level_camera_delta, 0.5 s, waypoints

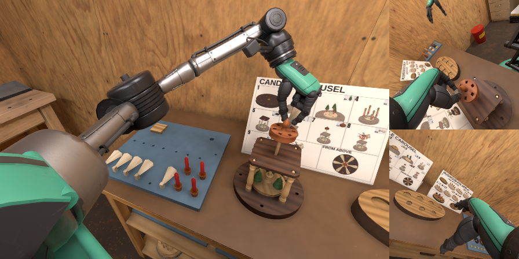R 540 177 -57, 15 97 20, 57 -25 78, 96, tips 15 -12 123, 21 106 124, 4 106 125, -13 107 122, -28 104 102. L 228 249 381, 0 100 0, -72 0 69, 1, tips 16 -36 124, 16 -59 125, 7 -45 63, -10 -43 56, -22 -41 51. Base. Head 36 32. Camera 510, -3 58 81, 100 5 0

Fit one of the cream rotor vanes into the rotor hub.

R500500500 L500501500500500500506t501505500i500495500m500500500r500500500l500500501 B500500500
